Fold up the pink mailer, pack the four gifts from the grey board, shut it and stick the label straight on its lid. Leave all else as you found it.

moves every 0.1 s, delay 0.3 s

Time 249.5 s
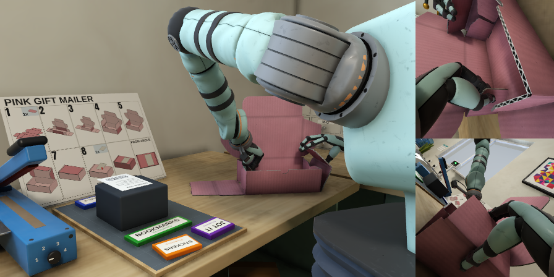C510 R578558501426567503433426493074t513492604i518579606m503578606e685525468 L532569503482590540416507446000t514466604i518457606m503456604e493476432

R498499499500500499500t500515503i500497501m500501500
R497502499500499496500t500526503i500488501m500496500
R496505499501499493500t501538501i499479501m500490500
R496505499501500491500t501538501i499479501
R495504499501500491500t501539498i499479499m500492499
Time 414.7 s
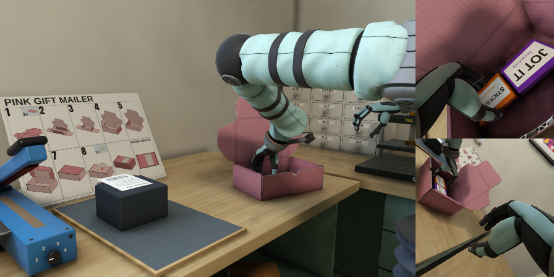C510 R623539517462590522411458517035t513515605i518563606m504563605e720477476 L543570490500600500549500413048t513492605i517431605m503431605e517491414

hold
hold
hold
hold
hold
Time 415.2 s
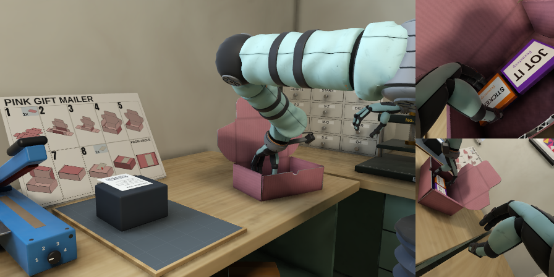C510 R623539517462590522411458517035t513515605i518563606m504563605e719477476 L543570490500600500549500413049t513492605i517431605m503430605e517491414

Lt501486499i500509499m500505499
Lt500497500i500502500m500501500
Lt500501500i500499500m500499500
Lt500501500i500499500m500498500
L500498498t500501500i500498500m500498500
Lt500502500i500498500m500497500
Lt500504500i500494500m500495500
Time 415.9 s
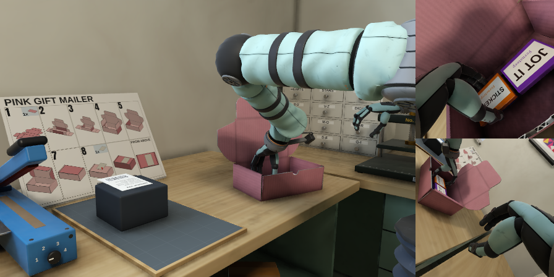C510 R623539517462590522411458517035t513515605i518563606m504563605e719477476 L543570490500600500549500413053t513494605i517429605m503429605e517491414

Li500495500
Lt500502500i500497500
hold
hold
hold
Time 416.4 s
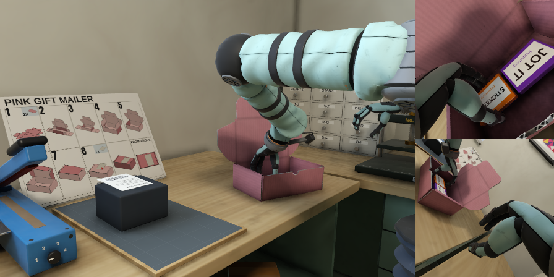C510 R623539517462590522411458517035t513515605i518563606m504563605e720477476 L543570490500600500549500413062t512498605i517424605m503424605e517491414

L500498499
L500497499
L500494499
L499488498
L499480498
L499471499
L499467499
L499469496
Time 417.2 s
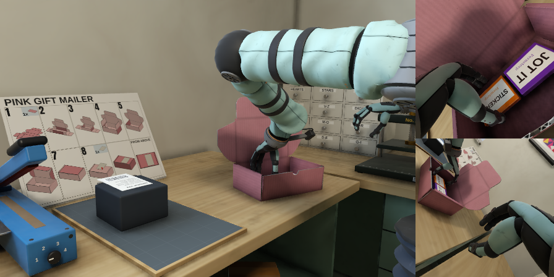C510 R623539517462590522411458517035t513515605i518563606m504563605e720477476 L543565490500600500549500413062t512498605i517424605m503423605e516488413

L499476495
L500487497
hold
hold
hold
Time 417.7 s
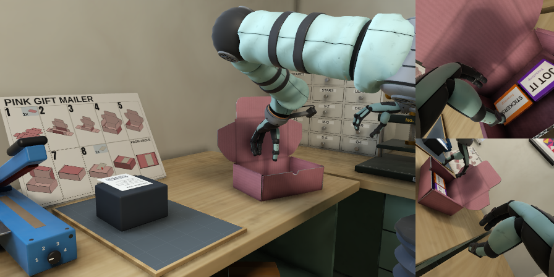C510 R623539517462590522411458517035t513515605i518563606m504563605e719477476 L543552489500600500549500413062t512498605i517424605m503423605e515480410

R496497498493501503500t500497500i500503500m500503500 L495494493503500494500t500504500i500496500m500496500
R493497497486503506500t500491500i500509500m500509500 L490489489506499488500t500510500i500490500m500490500
R492497497484504506500t500486500i500514500m500514500 L487489487507499486500t500512499i500488499m500487500
R492497498484503506500t500482500i500517500m500517500 L487490486507500485500
R492497498485503507500t500482499i500515499m500518500 L487490485506500485500
R493498498485504507500t500487498i500510499m500513500 L488490486506499486500e486501471
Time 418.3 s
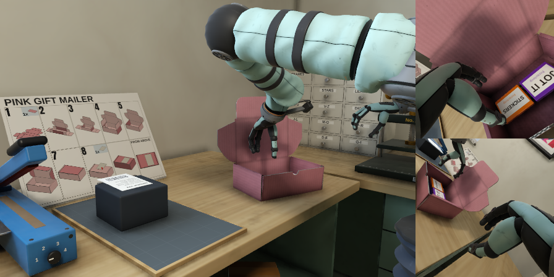C510 R621539516458590510414456525045t513511605i518569606m504568605e719480477 L540549486511599506550500413074t512504604i518416606m503417606e508481401

R494498498484503507500i500507499 L488491487507499486500
R494498497484503507500t500497499 L488492488507500485500
R493499497484504506500m500501500 L489494489506500485500
R492499498484503506500 L489495489506500486500
R493499498484503507500 L489497488507499486500
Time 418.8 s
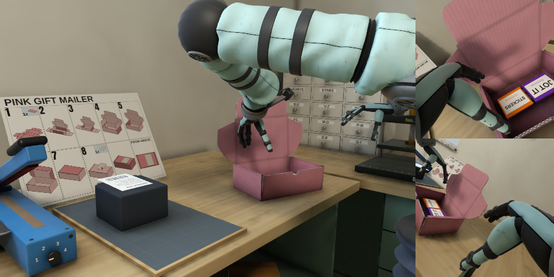C510 R617538515447583486421457544080t513491603i518588605m504589605e717485479 L534544480537591519550497413080t512510603i517411604m503410605e500483384

R493499496484504507500 L490498488507499485500
R494499497485504506500 L490498488506500485500
R494500497485503507500 L490498489506500486500
R493500497484503507500 L490498490507499486500
R493499497484503507500 L491498490507499486500
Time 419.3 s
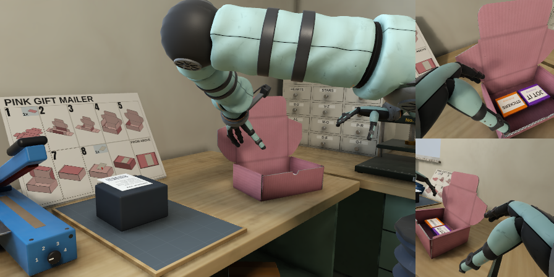C510 R612538513436568466430465562080t512490603i518587605m504589605e715490482 L529542474561574529549494413080t512510603i517411604m503410605e497486371

R493499496484503507500 L491497490507500486500
R494499497484504506500 L492497490507500486500
R494499497484504506500 L493497490507500486500
R494499496484503507500 L493497490507500485500
R494499496485503507500 L492498490507500485500
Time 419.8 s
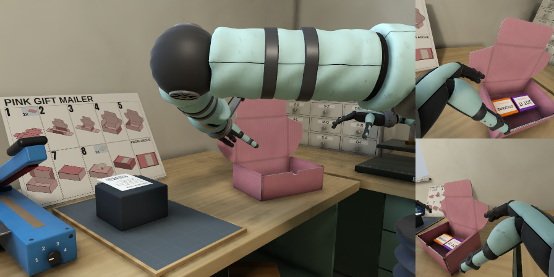C510 R608538512426546452438478575080t512490603i518587605m504589605e714496483 L523540470577551538549492413080t512510603i517411604m503410605e496501360

R494500496485504506500 L491498490507500485500e509543487
R493500496484504506500 L492498490507500485500e512544489
R492500497484503507500 L493498489507500486500e513540491
R493500497484503507500 L493497490507500486500e515537494
R494501496485503506500 L493498491507499486500e515534497
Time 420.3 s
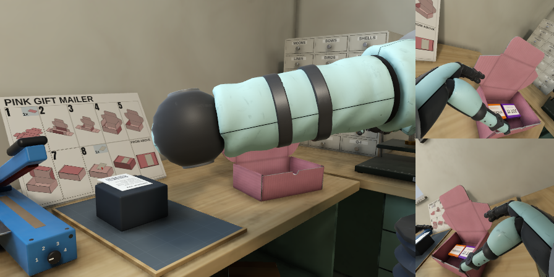C510 R604537510418521447445496583080t512490603i518587605m504589605e712503484 L518539465587523544547490412080t512510603i517411604m503410605e500521351

R497499498491502504500 L496499494505500491500e510522499
Le504509502
hold
L502498499500500500500
hold
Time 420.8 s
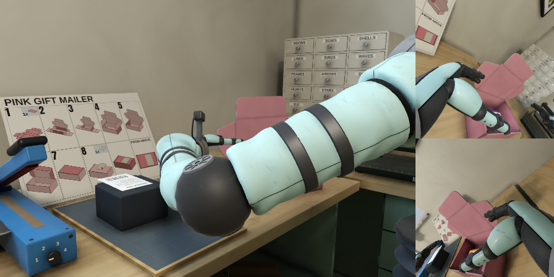C510 R600537509415500448448510585080t512490603i518587605m504589605e711508484 L515538460589500546546490412080t512510603i517411604m503410605e505534349

L501498499
hold
hold
L502498500
hold
hold
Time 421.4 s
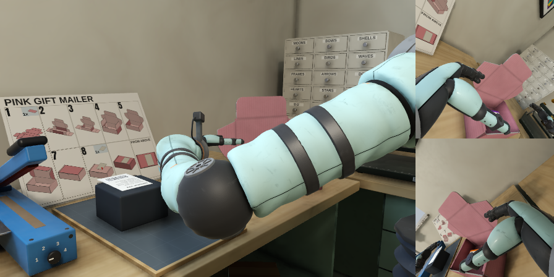C510 R600537509415500448448510585080t512490603i518587605m504589605e711508484 L515538461589499546546489412080t512510603i517411604m503410605e505534349

hold
R501499499
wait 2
R501498499
Lt509495502i501496498m500499500
Lt535474500i502488494m500490498
Lt550448487i504475484m500478493
Lt541427470i504471479m501469486
Lt506424459m501475486
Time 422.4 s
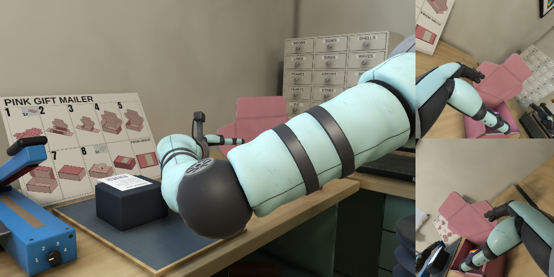C510 R601537509415500448448510585080t512490603i518587605m504589605e711508484 L515537461589499546546490412080t517509604i518410604m503409605e505534349

Li502489489
Lt482472483m500493493
Lt493491493i500499499m500495495
Lt495496497i500496496
Lt496497499
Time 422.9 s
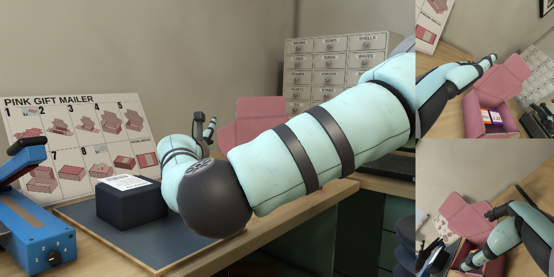C510 R601537509415500448448510585080t512490603i518587605m504589605e711508484 L515537461589499546546490412028t555420566i522383586m504376590e505534349

Rt502501501i500503499 Lm500498499
Rt522514502i501510496m500505499 Lt497499501i500499499m500499499
Rt545539494i502519490m500513497 Lt498500500
Rt549564478i504529480m500526492 Lt499500500i500500499
Rt526577463i504526479m500532484
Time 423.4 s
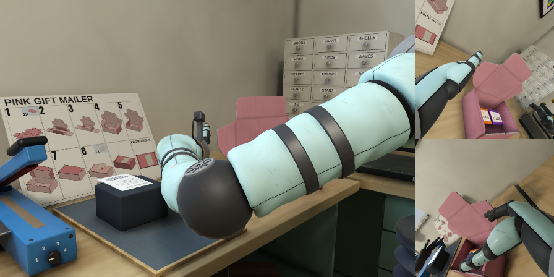C510 R601537509415500448448510585080t514490603i518589604m504589605e711508484 L515537461589499546546490412025t548413562i522380583m504371585e505534349

Rt494568461i503516485m500523486
Rt480542476m500514488 Li500500499
Rm500507493 Li500500499
Ri500500499m500504496 Li501497496
R498499500t496502500i500500499 L500499502
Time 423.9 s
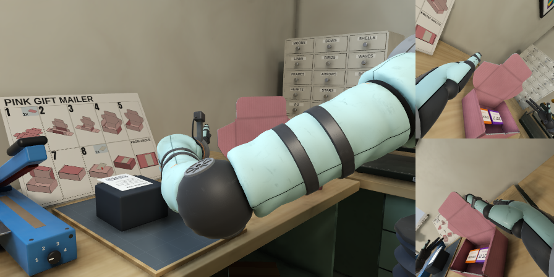C510 R601537509415500448448510585032t561577566i522619584m503624591e711508484 L515537461589499546546490412023t546413562i522382585m504371585e505534349

R494499503500501500500 L500499508e502507512
R490499505i500503496 L500499514e504511518
R489499507 L500500516500501500500e505511521
R488499508500501500500t501500500 L500500516e505510521
R488501508 L500500515e506510520
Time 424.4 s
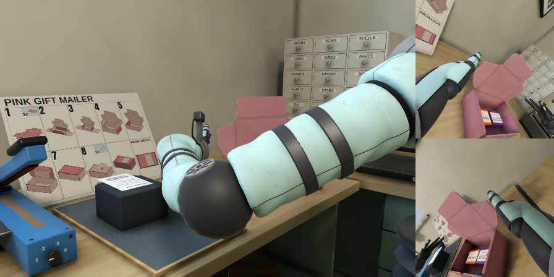C510 R599537510414500449449510585023t547587563i522616587m503629586e709509485 L515538463589499546545490411023t546413562i522382585m504371585e506537353

R489501508 L500499514e506509520
R489500508500501500500 L500499515500500500500e507508522
R488500507t499500500 L500500516e507507523
R487500506501501500500 L500500515500501500500
R487500505 L501500514
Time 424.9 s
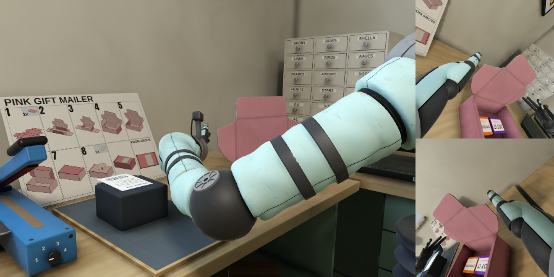C510 R592538515414500449449510586024t548587562i522618585m503629586e702511488 L514538473590499544544490411024t546413562i522382584m504371585e509542364

R487498503500501500500 L505498514i500498497
R487497501t498501500 L507497514
R487497501 L508498514
R489498501t501500500 L508499511
Rt501500500
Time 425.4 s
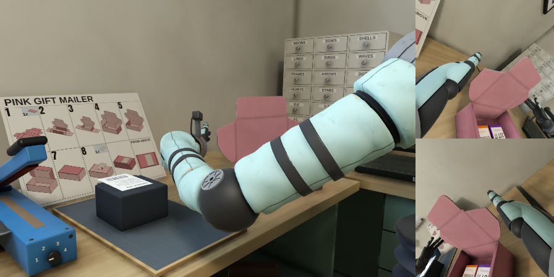C510 R584539519413500450450510586024t547587562i522618585m503629586e695512490 L515539482590499543543489410024t546413562i522382584m504371585e511542373

R499498499 L501498500
hold
Rt501500500
R501498498 L501499498
R502498495 L503499496
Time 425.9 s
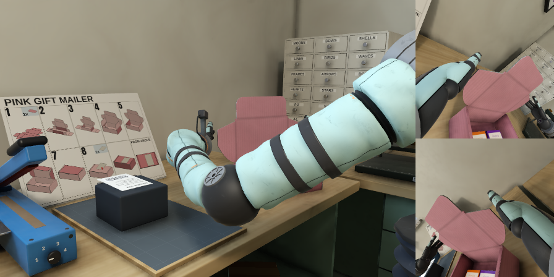C510 R580539519413500450451510586023t547587562i522618585m503629586e692513490 L518539486590499543543489410024t546413562i522382584m504371585e512542376

R503498493 L504498494
R503497493t499500500 L504498494
R503498493i500503497 L503498494
R503498494 L503498494
R503498494 L504498494
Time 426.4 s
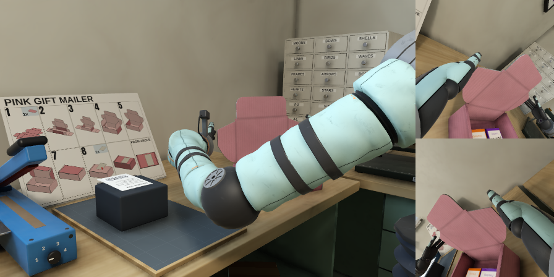C510 R581538517413500451451510586024t549587562i522618585m503629586e694514490 L519539484590499543543489410024t546413562i522382584m504371585e512543374

R504498494i500501499 L504497494
R505497493t498501500i500501499 L504498493
R504496492t500501500 L505498492
R503497491 L505497493i500498497
R503497491 L506497493i500498497
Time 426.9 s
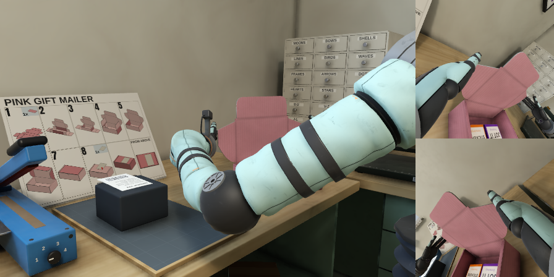C510 R583538514413500451451510586025t547587562i522620582m503629586e697515489 L520539481590499544543489410024t546413562i522381584m504371585e511544370

R503497491 L506498493i501498497
R502497491t499500500i500498502 L506497493i501498496
R501497491 L507496493i501498496
R501498491i501499500 L507497493i501498496
R500498490 L507497494i500498496
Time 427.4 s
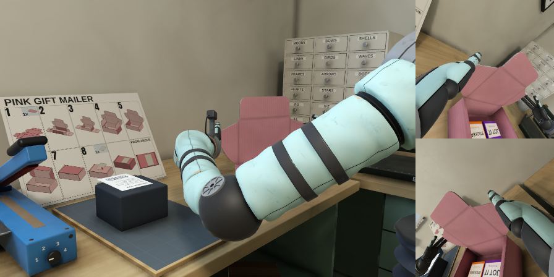C510 R584537510413500451451510587025t547587562i522621581m503629586e700516487 L523538477590499544543489411024t546413562i522381583m504371585e511544366

R499498490 L508497495i500498495
R499498491 L508498496
R499497491i500501499 L509498496i500501498
R499497492i500500501 L507498496i500499496m500500501
R499498494i500501500 Li500499500
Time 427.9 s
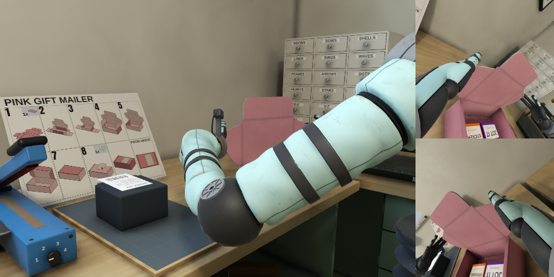C510 R584537506413500451451510587025t546588562i523620581m503629585e702520486 L527537475590499544543489411025t546413562i522379580m504371585e511544362

Ri500499501 L502499499i500498499
Rm500499501 Li500501504m500501500
Ri500498502 Li500501502m500501501
Ri499499501m501499501 Li500502503
Ri499499502
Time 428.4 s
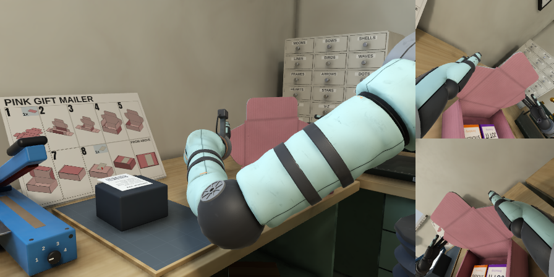C510 R583536504413500451451510587025t546588562i523621581m503629585e702522485 L528537474590499544543489411026t546413562i523378578m504370585e511544361

R498499497500502500500i499499501 L501498500500498500500m500501501
R496499497501505500500 L503499502500494501500
R495499497501508499500 L504499503500491501500
R495499498500510499500m499500500 L504498504499490501500
R495499499500511499500i499499502 L504498504499489501500
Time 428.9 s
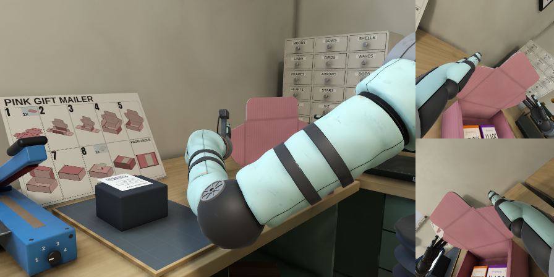C510 R583536504411501454454510588024t546587562i523620581m504628586e702527483 L529538475588500547547490412025t546413562i523379581m504371586e510544361

R494499499500512499500 L507498505499489501500i500500501
R494500499500512500500i499499501 L509497505500490501500e471437513
R494500499501512500500i500499501 L505497504500490501500e477437520
R494499499501511500500i499499501 L502499504499490501500i500503503e489457519
R494499500500510500500 L503499504499490501500i500503503
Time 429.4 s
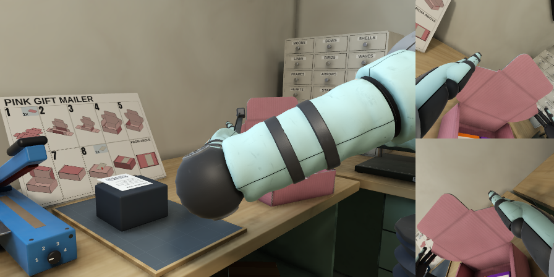C510 R579537504404503473474510596024t546587562i523621581m503629586e694552468 L531537478577501564564490424026t546413562i523377579m504371586e500525361

R496499498500507500500 L504499503499493502500i500503503
Li500501500
R499499497499501500500 L503499500
hold
R499499498500500500500 L502498500500500500500i500499500
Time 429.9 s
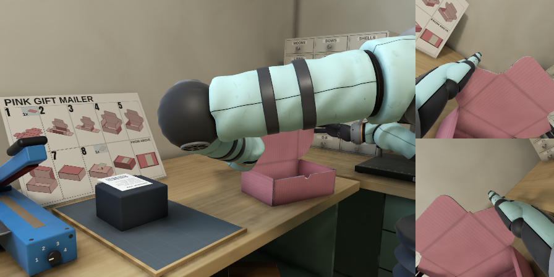C510 R577537505401504488488509599024t546587562i522621581m503629586e685562458 L531538480566503575575490435024t546413562i523381582m504372586e497512367

R499499497 L503498500i500498499
R499499497 Li500499500
R499499497m501500500 L504498500i499502502
hold
Li499503504
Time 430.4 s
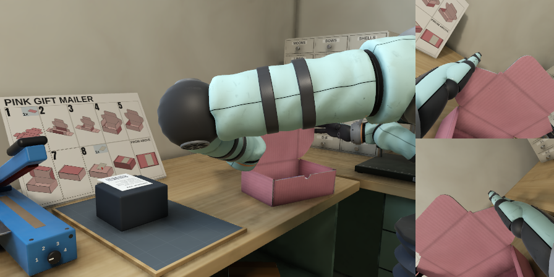C510 R576537504401504489489509599025t546587562i523621580m503629585e684563457 L532538480566504575575490435026t546413562i523377579m504371585e497511368

Ri499498503
Li500502503
Ri499497504
R498499498m500499501 Li500504504
R498499498i497496505
Ri497496504 Li500504504
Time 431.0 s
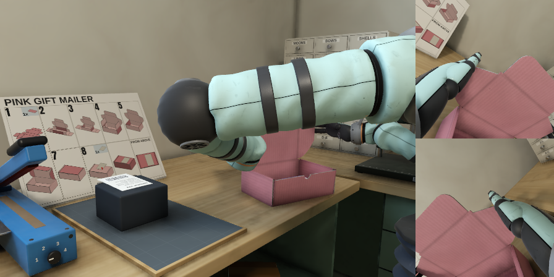C510 R577537504401504489489509599026t546587562i524622579m504629585e684563457 L532538480565504576576490435026t546413562i522377579m504371586e497511368

hold
Rm499500501 L504499500
R498499497i497498502 Li500502503
R497499497i498498502 L505498500
Ri498498502 L506498500i500502503
R496498496 L506498501
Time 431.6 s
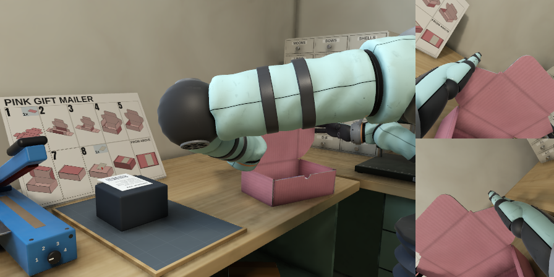C510 R576537504401504489489509599025t546587562i522620582m504630584e684563456 L532538480565504576576490435025t546413562i523380582m504371585e497511368

Ri499499501m500496505 L506498502i500503504
R496499496 L506499503i499505505m499500501
R496499496i499500501m500495505 L507499502
R496499496
R496500497 L505499502
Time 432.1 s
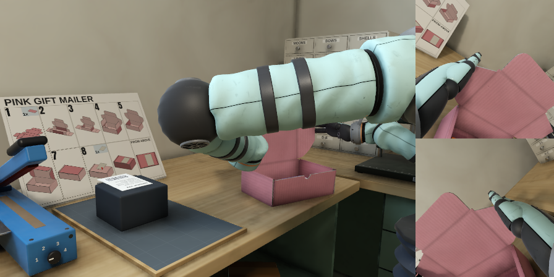C510 R576537503401505490490509599025t546587562i522619582m503631583e683564456 L532538480565504576576490436026t546413562i523377579m504371586e497511368

R496500498i499498503m500499501 L505499502m499502502
R496500498i499498503m500501500 Lm499503503
Ri498497504m500502498 L504499501i499500501
R498500498i498496504 Lm500501500
Ri498495505 Li499500501
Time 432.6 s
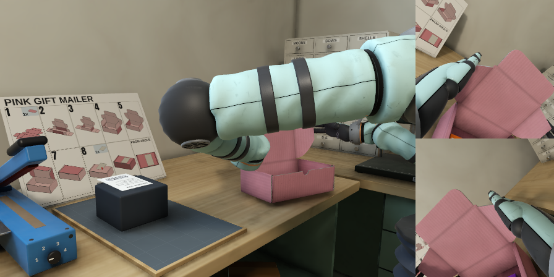C510 R575537503401504489490508599024t546587562i523622580m503627587e682564456 L534538480565504576576491435024t546413562i523382583m503371585e497511369

Ri498496504 Lm501499498
Ri498499501 Li498501501
Lm500499500
Ri498500500 Li498502502
Ri498500500 Li499501500
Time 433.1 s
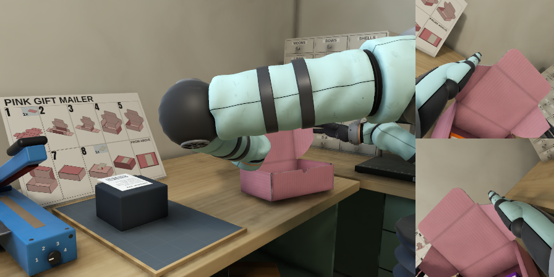C510 R574537502401504489489509599023t546587562i523619583m503629586e681564456 L534538480565504576575491435024t546413562i523379582m503372586e497511369

hold
hold
R501499496499498500500 L504499499500499500500i500499498
R502500493499497500500 L505500497500498500500i500499497m500500499
R501500491i499499501 L505499496i500498497
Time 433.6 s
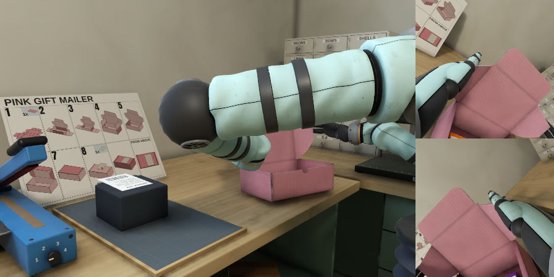C510 R574537502401504489489509599024t546587562i522620582m503629586e682564456 L534538480566504575575490435023t546413562i522382585m503371586e497512369

R500499491 L506498495i500498496
R499500491500500500500 L506498495500499500500i500498496
R499500490500501500500 L506498495i500498495
R499499490500501500500i499498502 L507498495500498500500i501497494
R498499491500501500500 L508498496500498500500i501497494
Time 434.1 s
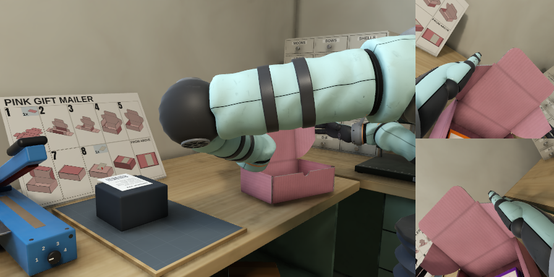C510 R575537499401505487487509599024t546587562i522620581m503629585e683565454 L536538478564504577577490437024t546413562i522381584m503372585e497511368

R497498492500502500500i500498503 L509497497500498500500i501497494
R497498493500502500500i500498503 L509497499500498500500i501499498m500499500
R496498493500503500500i501499502 L508497501500498501500i501499500m501499500
R495498493500504500500i501500500 L509497502500497501500i500502505m501501502
R494499494500504500500e488504492 L509498502500496501500m501503503
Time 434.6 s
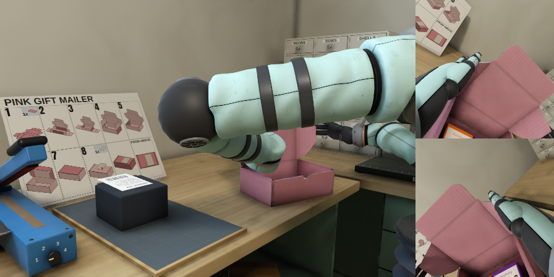C510 R574537495401505491491509599024t546587562i521620582m504629585e679568448 L539538477560504580580490441026t546413562i522377576m503371584e497511369

R493499495500504500500e490503496 L510498502500496500500m501503503
R494498496500504500500e489502496 L510497503500495500500m501502502
R494497496500504500500e488501495 L509498503500495501500i500501502
R493499495500504499500e489501495 L509499503500496501500m500499500
R493499494500504500500e490501495 L508499504499496501500i500502502
